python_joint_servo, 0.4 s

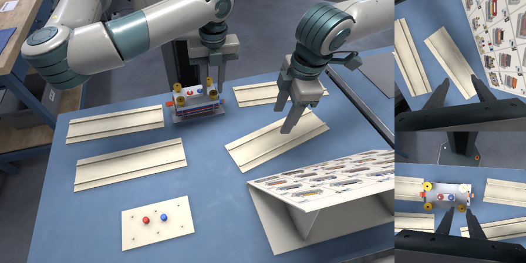R joints 90 -2 -83 115 -87 96 110, 376 120 135, 0 0 -100, -13 99 0, 37. L joints 92 60 -86 123 -86 94 -26, 497 312 129, 0 0 -100, 100 2 0, 68. Torso joints 656. Base. Camera 861 98 603, -57 -4 -82, 0 100 -5
right.servo_j([1.578, -0.031, -1.450, 2.015, -1.515, 1.680, 1.922])
right.gripper.move(0.037)
left.servo_j([1.608, 1.046, -1.499, 2.145, -1.503, 1.649, -0.452])
left.gripper.move(0.068)
torso.move(0.656)
base.move(0.000, 0.000, 0.000)

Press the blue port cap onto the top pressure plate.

right.servo_j([1.579, 0.100, -1.439, 1.861, -1.527, 1.699, 1.627])
right.gripper.move(0.034)
